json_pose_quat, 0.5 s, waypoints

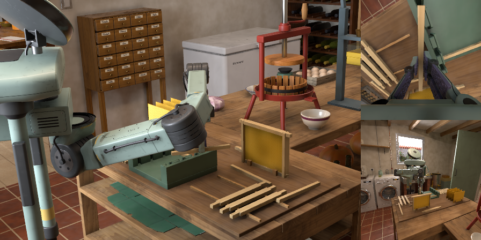R 618 150 957, 0 0 -100, -7 100 0, 11. Base. Camera 314 -1436 1583, 14 94 -31, 98 -17 -5
{"arm": {"position": [0.618, 0.150, 0.957], "rotation": [0.000, -0.035, 0.999, -0.002], "gripper": 0.011}, "base": [0.000, 0.000, 0.000]}

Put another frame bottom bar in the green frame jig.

{"arm": {"position": [0.581, 0.217, 0.974], "rotation": [0.001, 0.261, 0.965, -0.002], "gripper": 0.000}}
